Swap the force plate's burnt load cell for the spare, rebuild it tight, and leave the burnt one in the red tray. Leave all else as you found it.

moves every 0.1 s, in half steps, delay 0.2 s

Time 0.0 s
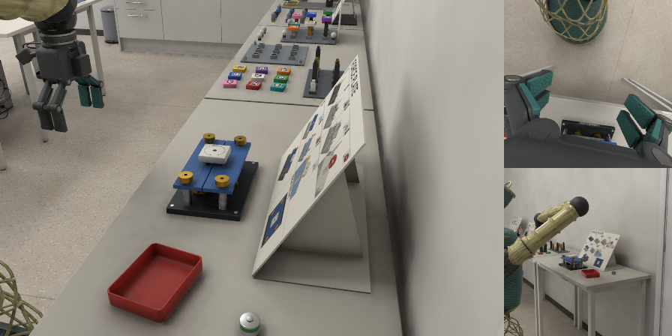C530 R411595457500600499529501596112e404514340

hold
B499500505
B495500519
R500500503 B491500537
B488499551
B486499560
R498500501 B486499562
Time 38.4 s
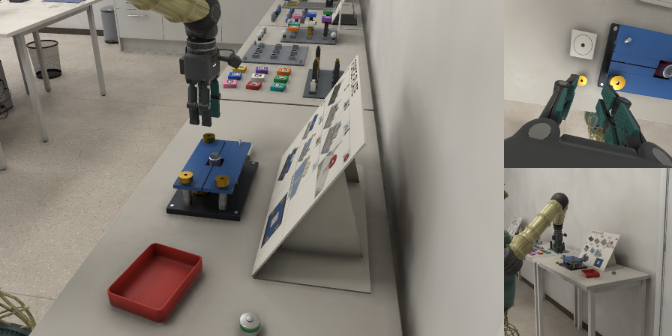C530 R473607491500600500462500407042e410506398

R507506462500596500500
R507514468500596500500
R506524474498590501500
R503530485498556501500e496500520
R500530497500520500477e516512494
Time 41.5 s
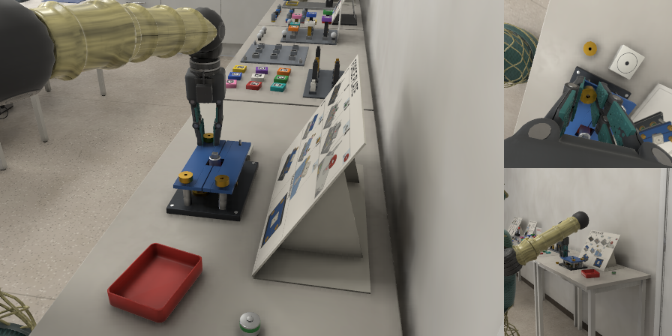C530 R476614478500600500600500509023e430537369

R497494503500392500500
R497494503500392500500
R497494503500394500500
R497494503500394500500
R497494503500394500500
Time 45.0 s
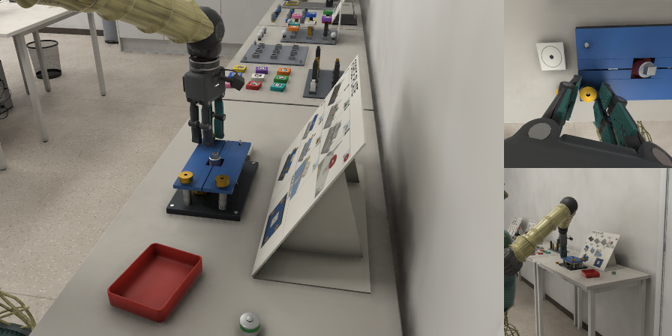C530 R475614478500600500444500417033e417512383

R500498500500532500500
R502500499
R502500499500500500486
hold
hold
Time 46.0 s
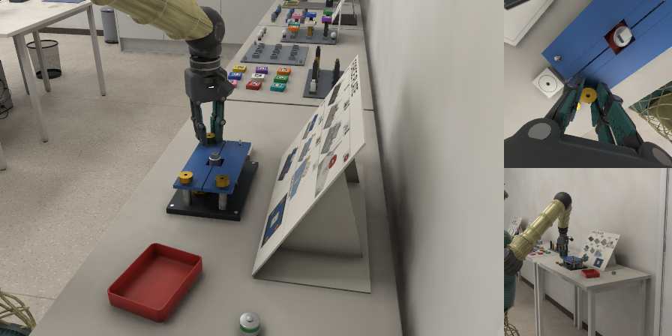C530 R476613478500600500408500460023e411506390

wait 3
R496500501500452500500
R496500501500406500500
R496500501500390500500
R497500503498388501500
R497498503500388503500e531544465
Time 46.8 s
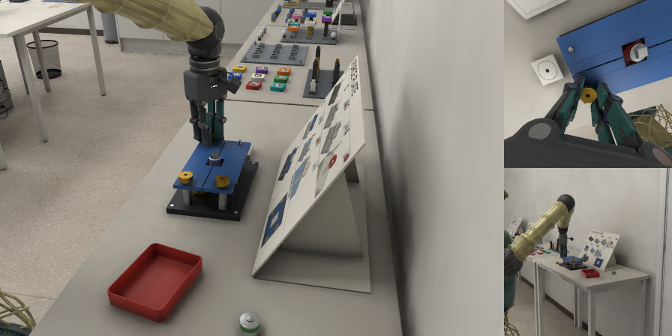C530 R476613478501600500434500424023e414510386

R497498503501390502500
R497498503500388500500
R497498503500388500500
R497498503501388502500
R497498503501388502500
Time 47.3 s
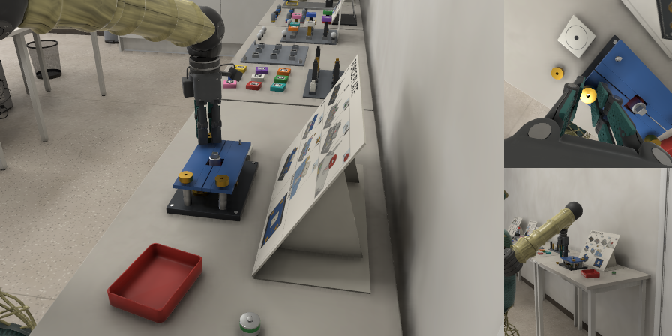C530 R476614478501600499532499405023e422521376

R497498503500390500500
R497498503500392500500
R497498503500394500500
R497498503500394500500
R497498503500394500500
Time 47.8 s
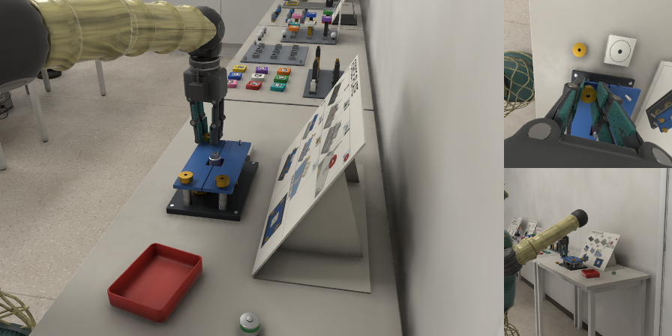C530 R476614478501600500598499478023e428533370

R497498503500394500500
R497498503500392500500
R497498503500392500500
R497498503500394500500
R497498503500394500500
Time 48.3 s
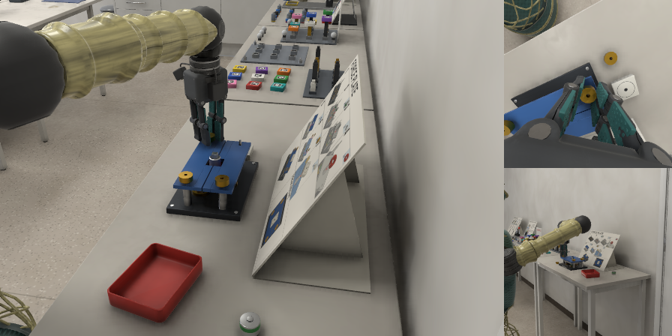C530 R476613478501600500571500570023e432543367

R497498503500394500500
R497498503500394500500
R497498503500394500500
R496498501500392500500
R496498501500412500510
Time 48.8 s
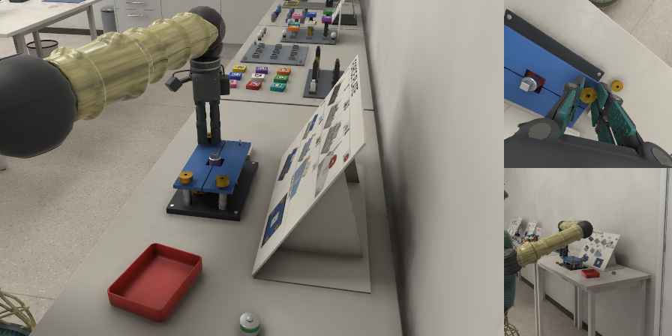C530 R476613478500600501481500598023e435551365

hold
R498498501500510500500
R501498502500560500500
R500500500500592500500
R498500501500602500500
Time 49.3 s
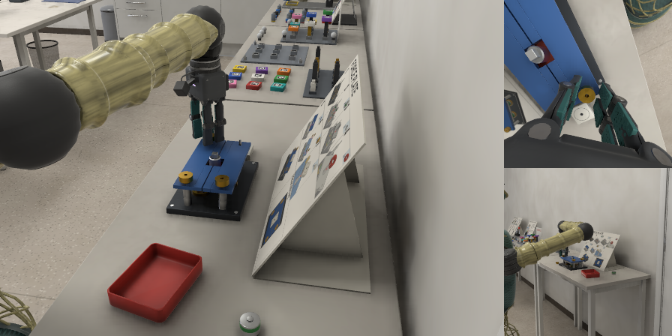C530 R475613478500600501447499585033e436554365

R498500501500602500500
R500498500501604502500
R500498500501604502500
R500498500500604500500
R498500501501604502500
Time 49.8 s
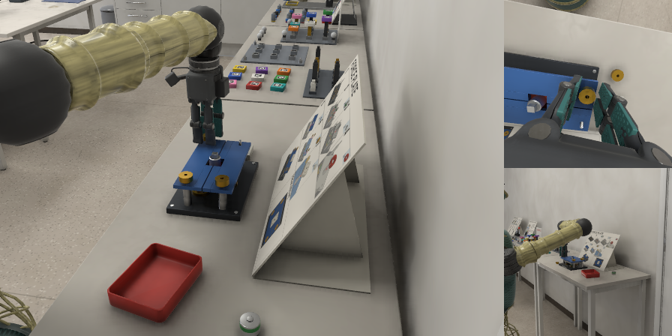C530 R475613478500600500540500592033e434547366

R500498500501602502500
R502498499500602500500
R500500500500604500500
R498500501501604502500
R499500498501604502500
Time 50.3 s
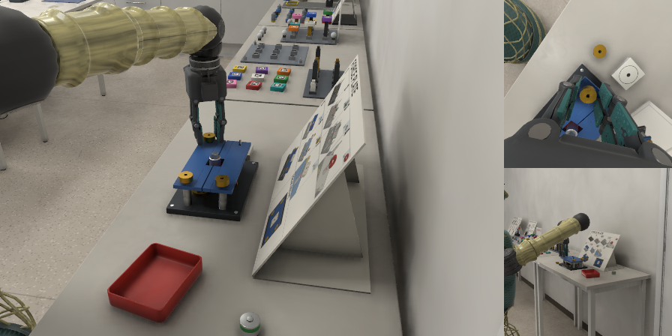C530 R475613478500600500598500518033e431539368

R500498500500604500500
R498498501500604500500
R498498501500606500500
R500500500500608500500
R500500500500608500500
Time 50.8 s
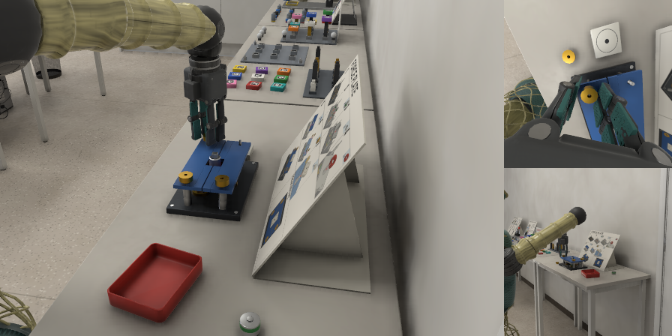C530 R475613478500600500568500427033e427529372

R500498500500608500500
R500498500500610500500e472454529
R498500501501610502500
R498500501500608500500
R500500500500608500500e466454540
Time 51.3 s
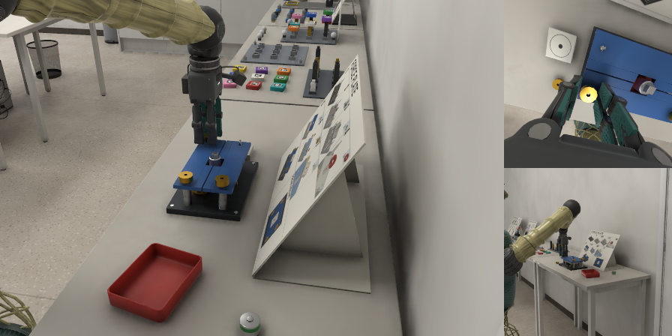C530 R475613478500600500472500404033e420518379

R500498500500608500500
R500498500500580500500
R500500500500536500500
hold
R499500498500498500486
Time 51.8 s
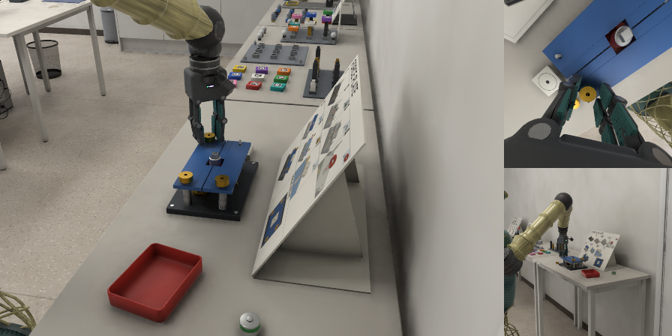C530 R475613479500600500408500460033e412507388

hold
hold
hold
hold
R496498501500500500493
R496498501500500500504
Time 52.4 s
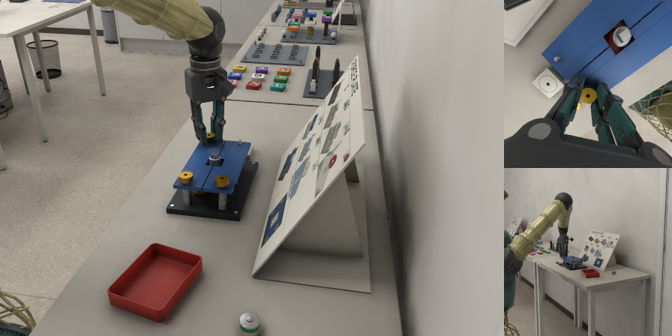C530 R476613478500600500408500460023e412507389

hold
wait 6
R496498501500454500500
R496498501500406500500
R496498501500390500500
R497498503500390500500
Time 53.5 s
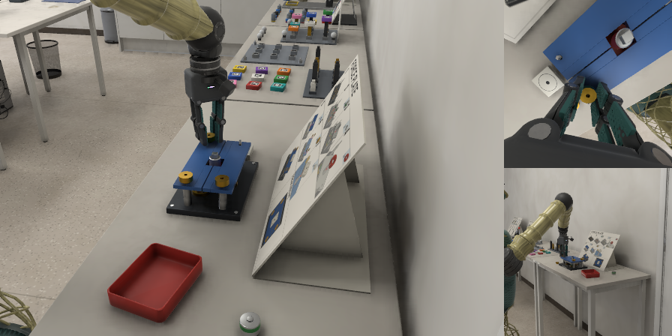C530 R476613478500600500414500449023e413508387

R497498503500388500500
R497498503500388503500e528544468
R497498503500388503500
R497498503500388500500
R497498503500388500500
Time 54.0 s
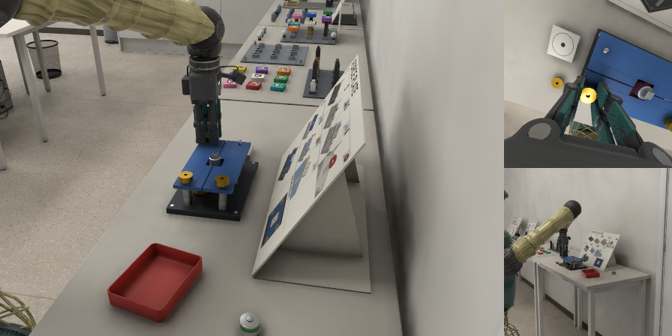C530 R476613478500600499501499400023e422520377

R497498503500388500500
R497498503500390500500
R497498503500392500500
R497498503500394500500
R497498503500394500500
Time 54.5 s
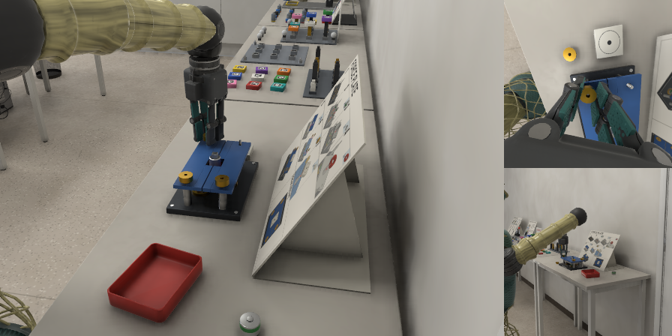C530 R476613478501600500586499450023e428532371

R497498503500394500500
R497498503500394500500
R497498503500394500500
R497498503500394500500
R497498503500392500500
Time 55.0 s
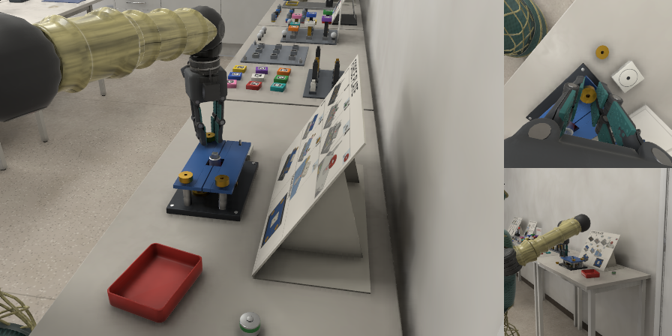C530 R476613478501600500589499545023e432541367

R497498503500392500500
R497498503500394500500
R497498503500394500500
R497498503500394500500
R497498503499394498500
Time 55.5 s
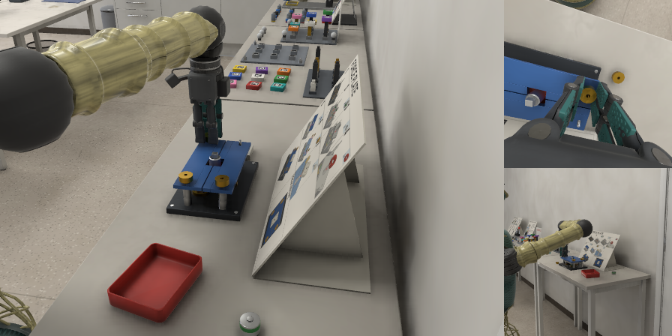C530 R476613478500600500511500599023e434550365

R497498503499412498510
hold
R497498503500510500500
R500500500500560500500
R499500498500592500500
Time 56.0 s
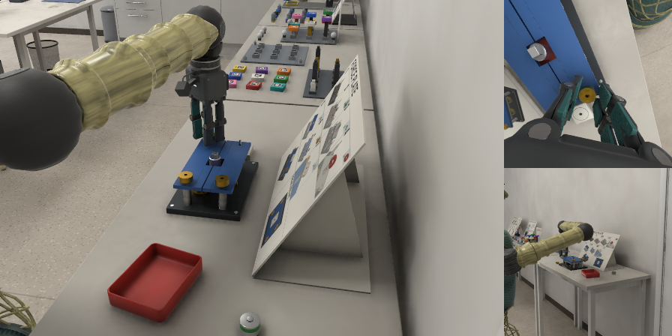C530 R475613478500600500438500578034e436555365

R500498500501602502500
R498498501501604502500
R500500500500606500500
R498500501500606500500
R500498500501604502500
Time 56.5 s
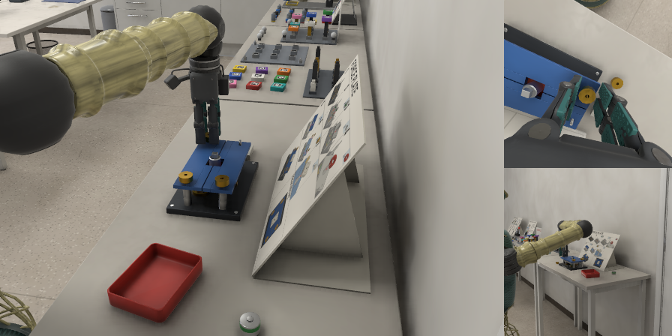C530 R475613478500600500512500599033e434549366

R500498500501604502500
R500500500500604500500
R500500500500604500500
R500498500500604500500
R500498500501604502500
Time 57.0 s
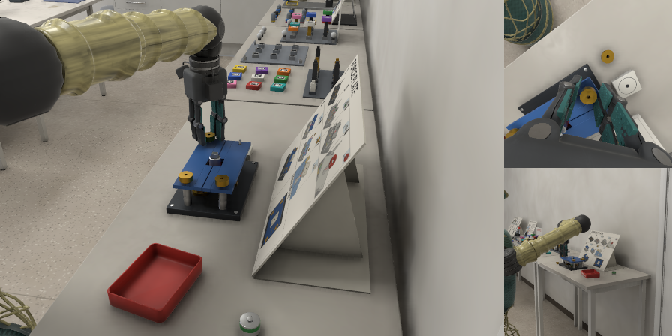C530 R475613478500600500590500543033e431541368

R500500500500604500500
R500500500500604500500
R498498501500606500500
R500498500500608500500
R500500500500608500500
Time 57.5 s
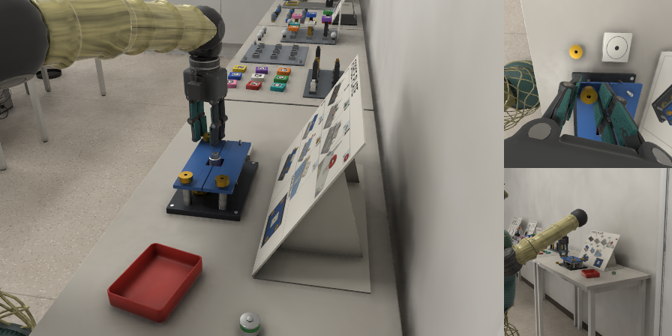C530 R475613478500600500586500448033e428532371

R498500501500610500500
R499498498500610500500
R500498500502610499500
R498500501502608499500
R498500501500608500486
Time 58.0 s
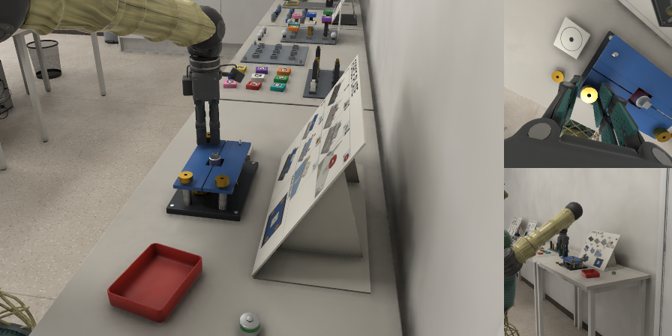C530 R475613478500600499499499400033e422521377

R500498500500578500500e477466528
R500498500500528500500
R499498498500470500500
R499498498500422500500
R499498498500396500500
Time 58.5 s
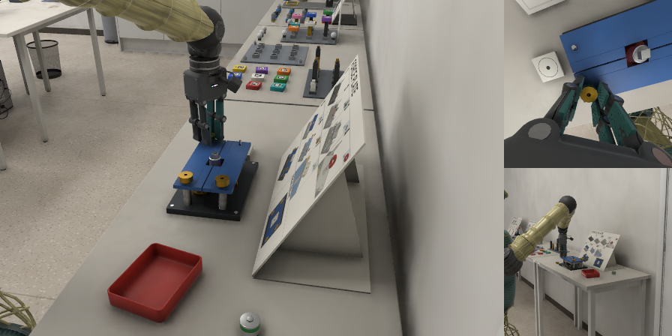C530 R475613479500600500431500428025e416512383

R500498500500390500490
R500496500500390500500
R500496500500390500500
R501496502500388500500
R501496502500388500500
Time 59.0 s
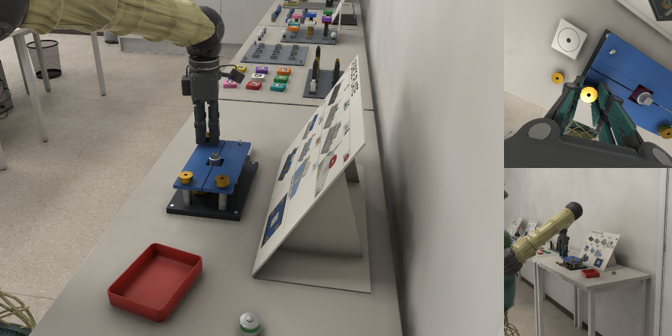C530 R475613478500600499514499401025e423523375

R500496503502392499500
R500496503502394499500
R500496506502394499500
R500496506500396500500
R498496504501396502500
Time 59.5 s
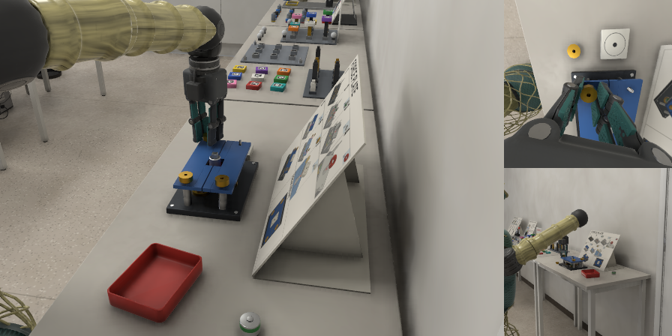C530 R475613478500600499592499461025e429534370

R498496504503394500500
R497496505503394500500
R497494505500396500500
R497494505500396500500
R497494503500394500500
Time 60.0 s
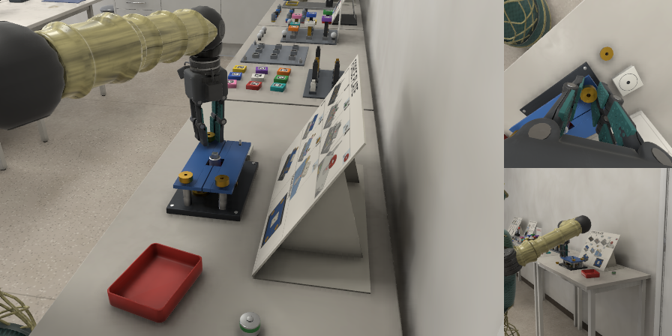C530 R476613478501600500583500556025e432543367

R497494503500394500504
R497494503500396500500
R497494503500396500500
R497496503500394500500
R497500503500400500500
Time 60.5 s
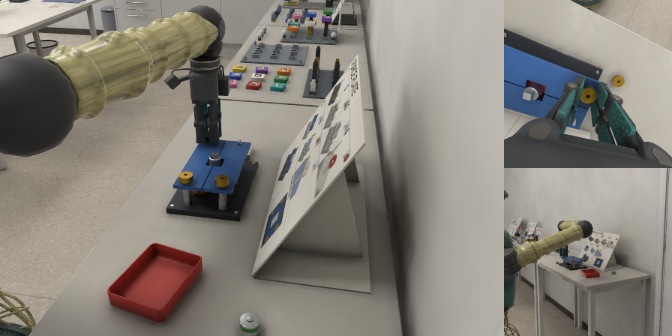C530 R476613478500600500499500600023e435551365

R498500501500436500500
R498500501500476500500
hold
hold
R498486501
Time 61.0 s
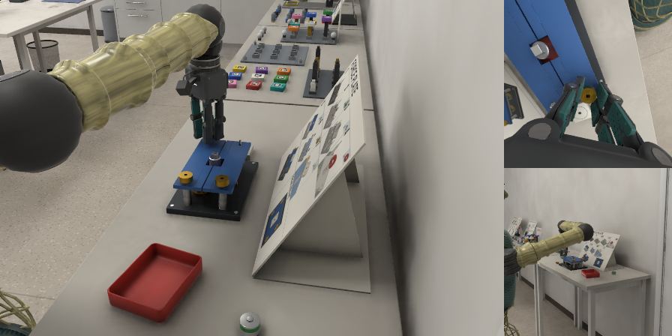C530 R476613478500600500435500576023e436555365

R495472504500506500500
R482468516500538500500
R470476529500574500500
R462488538500590503500
R460494542501592502500
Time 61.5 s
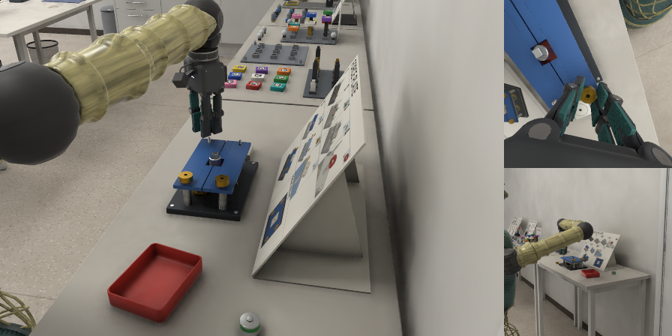C530 R474608480500600500445500584023e435552366

R459498541501592502500
R459498541501592502500
R459500541501592502500
R459506541500592500500
R463518534500592500500
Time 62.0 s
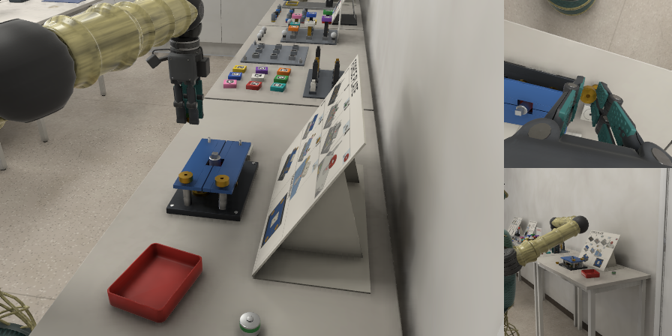C530 R463606491500600500528500596023e433543374

R471534528501592502500
R485548516501594502500
R494554505501592502500
R498556501500590500500
R500556500500584500500
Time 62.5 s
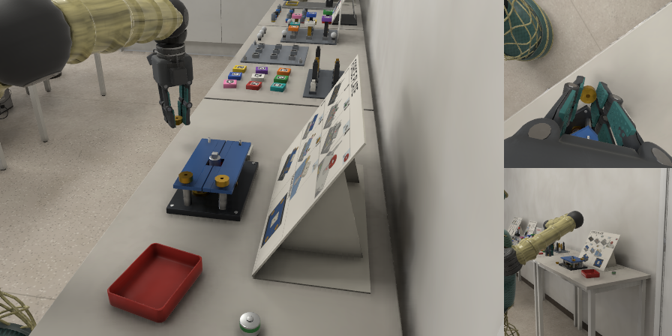C530 R455614499500600500592500539023e430536383

R500552500500554500500
R499544498
R499530498502502499500
R500516500
R500506500
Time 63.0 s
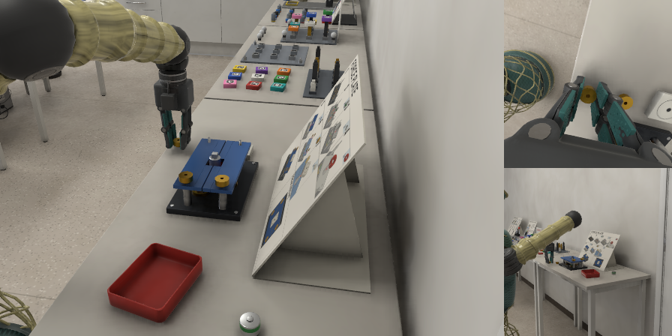C530 R455628499500600499598500482023e430536387

hold
hold
R500500500
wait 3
R500500500500500500519
hold
hold
